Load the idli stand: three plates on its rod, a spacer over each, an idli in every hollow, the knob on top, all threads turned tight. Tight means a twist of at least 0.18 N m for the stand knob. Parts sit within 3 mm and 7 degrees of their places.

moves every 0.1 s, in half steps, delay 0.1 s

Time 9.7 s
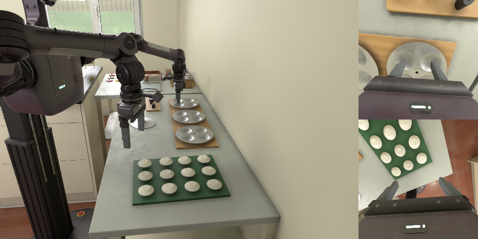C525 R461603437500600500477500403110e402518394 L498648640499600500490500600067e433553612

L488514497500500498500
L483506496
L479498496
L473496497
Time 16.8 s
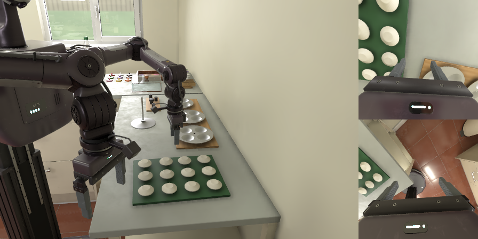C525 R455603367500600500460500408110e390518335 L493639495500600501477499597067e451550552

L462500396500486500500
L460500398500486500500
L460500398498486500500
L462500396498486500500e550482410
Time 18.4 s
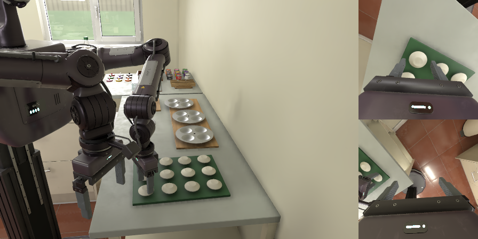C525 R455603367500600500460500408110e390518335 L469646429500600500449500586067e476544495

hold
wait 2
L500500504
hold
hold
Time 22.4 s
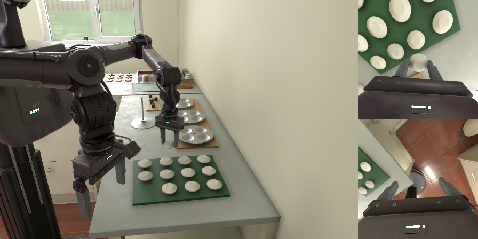C525 R455603367500600500460500408110e390518335 L490638489500600500410500544049e453547549

L531496597500472500500
L531496597502472498500
L531496597502472498500
L529498597502474500500
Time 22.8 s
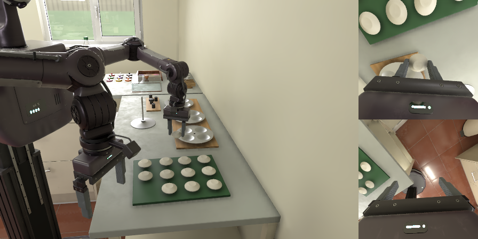C525 R455603367500600500460500408110e390518335 L497638511500600499403500524049e443552558

L529496595502474500500
L529496593500472500500
L526500588500474500500
L523504574502480500500
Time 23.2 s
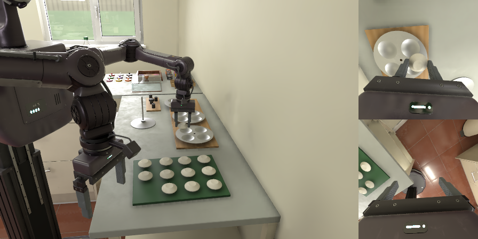C525 R455603367500600500460500408110e390518335 L504638532500600499400500503049e438554561

L513516543502488498500
L504526516
L498524502
L498512498
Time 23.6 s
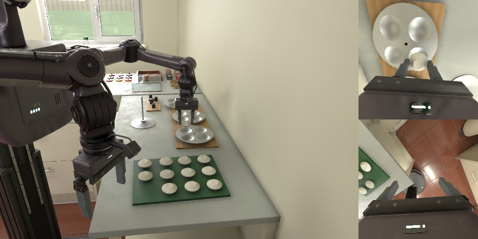C525 R456603367500600500460500408110e390518335 L508642543500600500400500493049e438554560

L496504498
L496500498
L498500498
hold
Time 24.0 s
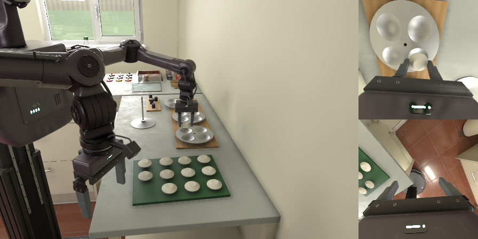C525 R455603367500600500460500408110e390518335 L508644543500600500400500493049e439554560

hold
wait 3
L496496496
hold
hold
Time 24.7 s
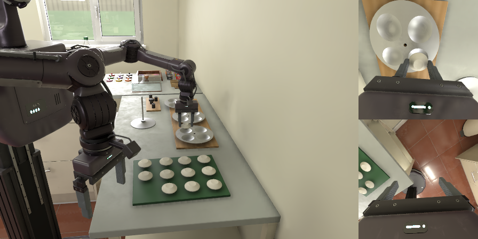C525 R455603367500600500460500408110e390518335 L508644543500600500400500493049e439554560

L498496498
hold
hold
L498502500
L498508500
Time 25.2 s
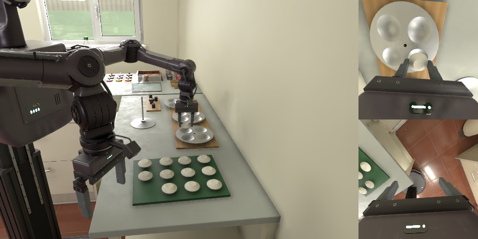C525 R455603367500600500460500408110e390518335 L508644542500600500400500493049e439554560

L498516500
L498522500
L498518500
L498510498500500500514
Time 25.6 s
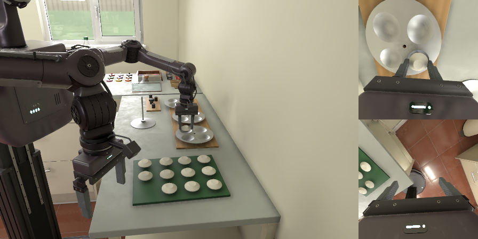C525 R455603367500600500460500408110e390518335 L508648543500600500400500493049e440555560

hold
hold
hold
hold
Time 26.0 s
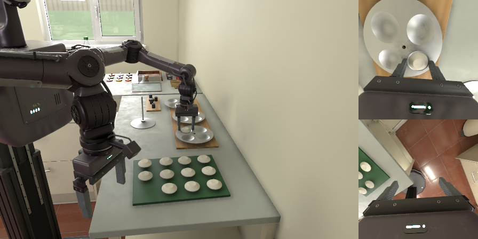C525 R455603367500600500460500408110e390518335 L508649542500600500400500493063e440555559

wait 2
L498494500
L498488500
L498470498
L499456490
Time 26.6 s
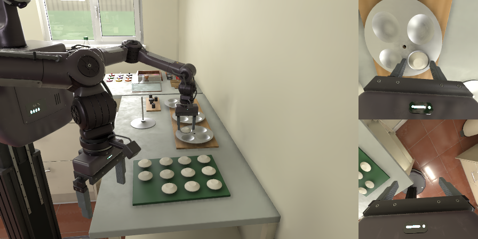C525 R455603367500600500460500408110e390518335 L508648543500600500400500493063e440555559

L504454467
L513462440
L520478415
L523494401500502500503
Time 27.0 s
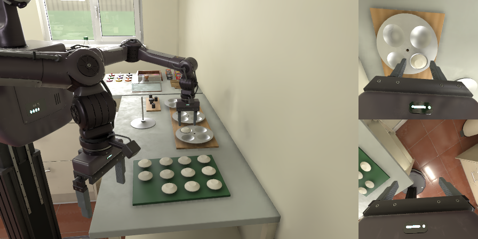C525 R455603367500600500460500408110e390518335 L510639536501600500400500493063e442553558

R498500498 L524502398
L524502398e563482440
L523500401500500500500
L523498401500502500500
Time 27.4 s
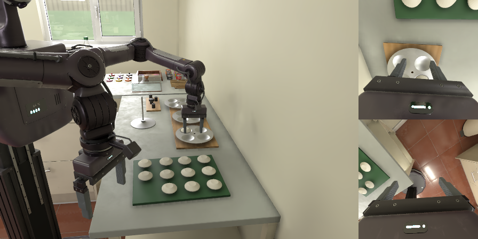C525 R456603367500600500460500408110e390518335 L516639514500600500400500494063e454550549

L522500399
L525500400
L521502405
L518506413
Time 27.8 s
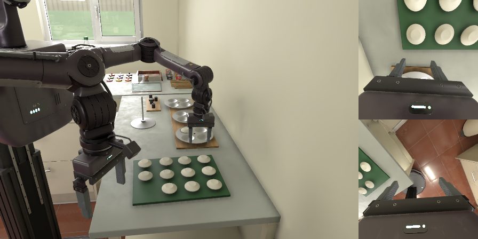C525 R455603367500600500460500408110e390518335 L522640492500600500400500495066e465549534

L513518442500502498500
L506526469
L499522490
L498510498
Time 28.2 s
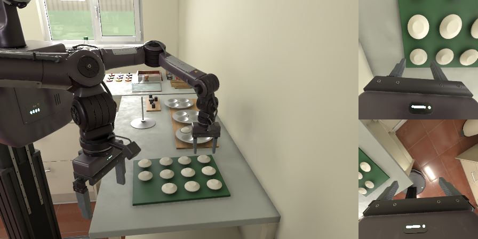C525 R455603366500600500460500408110e390518335 L525644479500600500400500496066e471550524

L498504500
L498500500500500500500
hold
hold
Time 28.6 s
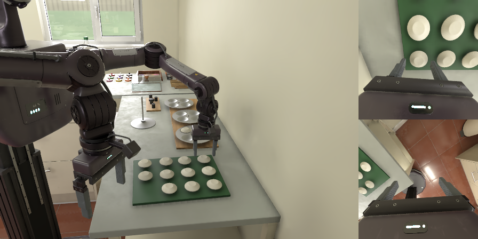C525 R455603367500600500460500408110e390518335 L525646478500600500400500496066e471551523

L496502498
L496508498
L496518498
L496526498
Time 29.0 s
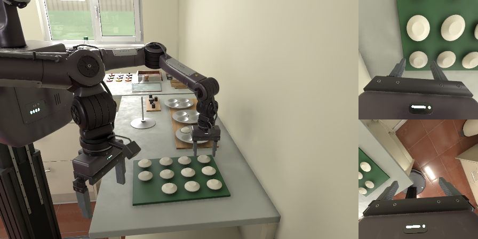C525 R455603367500600500460500408110e390518335 L525647478500600500400500496066e471552523

L496522498
L496512500
hold
hold
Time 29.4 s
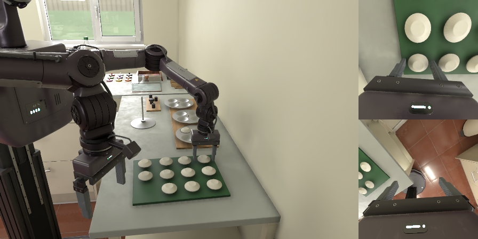C525 R456603367500600500460500408110e390518335 L525651478500600500400500496066e472554522

L498498500500500500483
hold
hold
hold
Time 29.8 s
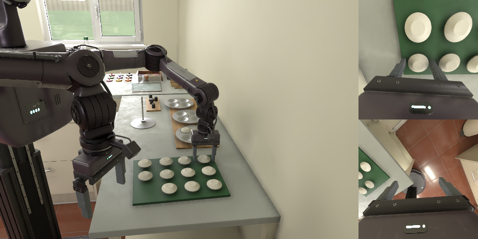C525 R455603367500600500460500408110e390518335 L525652478500600500400500496066e472554522

hold
hold
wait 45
L496494498
L496488498
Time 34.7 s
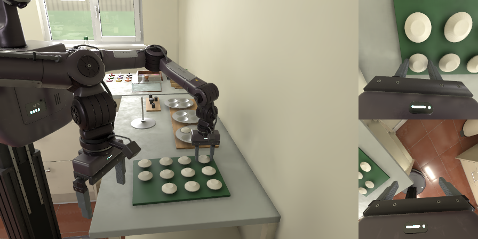C525 R455603367500600500460500408110e390518335 L525652478500600500400500496049e472554522

L498474500e501486494
L498458504e500478498
L498446520
L499446542
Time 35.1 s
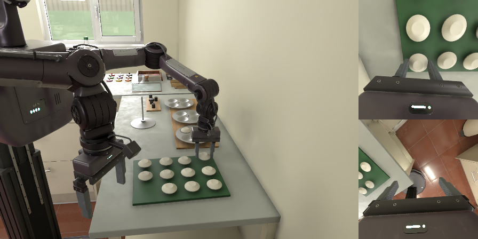C525 R456603367500600500460500408110e390518335 L525646478500600500400500496049e471551523

L502460572
L505482594500498500500
L506494602
L506496600
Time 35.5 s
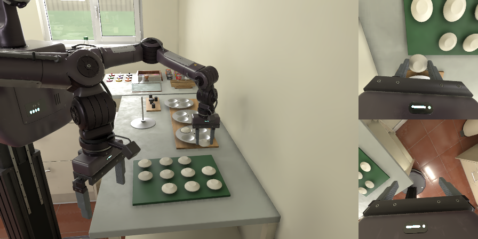C525 R455603367500600500460500408110e390518335 L526638493500600500400500495049e466548532

L505494598
L505494594e484498522
L504498586e489496513
L502504572502498500500
